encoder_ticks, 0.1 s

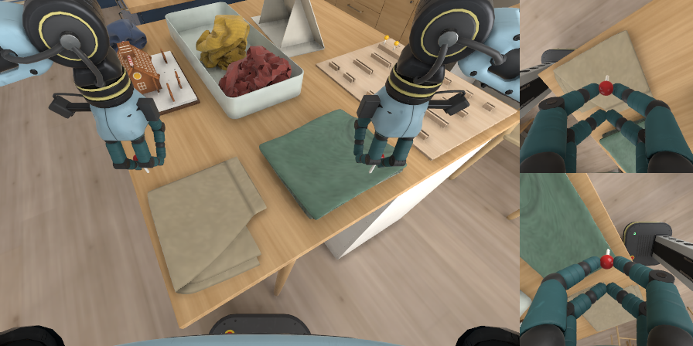R joints 89 56 -72 120 -82 105 65, 400 -197 240, 0 0 -100, -100 0 0, 13, tips 19 -14 131, 19 15 131, -19 7 128, -19 -7 128. L joints 107 58 -92 122 -76 96 64, 393 196 241, 0 0 -100, 100 0 0, 12, tips 19 13 131, 19 -15 131, -19 -7 128, -19 7 128. Torso joints 727. Base. Head 0 55. Camera 126 -1 576, 57 0 -82, 0 -100 0
3056,2687,1228,3413,1110,3242,2783,13,19,-14,131,19,15,131,-19,7,128,-19,-7,128,3267,2711,1000,3430,1182,3139,2773,12,19,13,131,19,-15,131,-19,-7,128,-19,7,128,727,0,0,2048,2049,2675

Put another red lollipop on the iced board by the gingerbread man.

3057,2684,1228,3412,1110,3242,2784,0,19,-8,128,19,6,127,-19,5,127,-19,-5,127,3267,2713,1000,3431,1181,3138,2771,0,19,7,128,19,-3,126,-19,-5,127,-19,4,127,727,1,9,2042,2048,2675
